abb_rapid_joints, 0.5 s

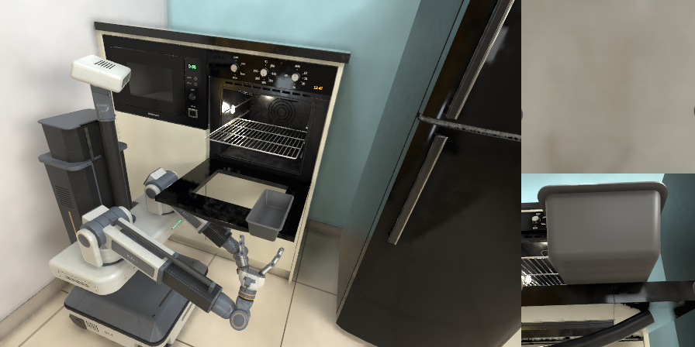R joints 5 76 179 138 -104 -6, 632 -65 769, 1 65 76, 100 -2 0, 126, tips 0 -75 146, 12 74 147, -12 74 147. L joints 0 57 101 0 -43 90, 542 170 205, 23 0 -97, 0 -100 0, 126, tips 0 75 145, 12 -74 147, -12 -74 147. Torso joints 220. Camera 768 -725 1422, -22 85 -47, 95 30 11
T_ROB_R: MoveAbsJ [5.3,76.0,179.1,138.2,-103.5,-6.3], vmax, fine, tool0;
T_ROB_R: g_MoveTo 126.1;
T_ROB_R: Set_thumb [0.0,-74.7,145.9];
T_ROB_R: Set_index [11.5,74.1,146.6];
T_ROB_R: Set_middle [-11.5,73.9,146.8];
T_ROB_L: MoveAbsJ [-0.1,56.7,101.0,-0.2,-43.3,90.3], vmax, fine, tool0;
T_ROB_L: g_MoveTo 126.1;
T_ROB_L: Set_thumb [0.0,75.1,145.4];
T_ROB_L: Set_index [11.5,-74.1,146.5];
T_ROB_L: Set_middle [-11.5,-74.1,146.5];
Set_torso [220.0];

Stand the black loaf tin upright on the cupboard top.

T_ROB_R: MoveAbsJ [3.7,76.9,175.4,138.8,-102.2,-5.8], vmax, fine, tool0;
T_ROB_R: Set_thumb [0.0,-70.7,145.9];
T_ROB_R: Set_index [11.5,70.1,146.6];
T_ROB_R: Set_middle [-11.5,69.9,146.8];
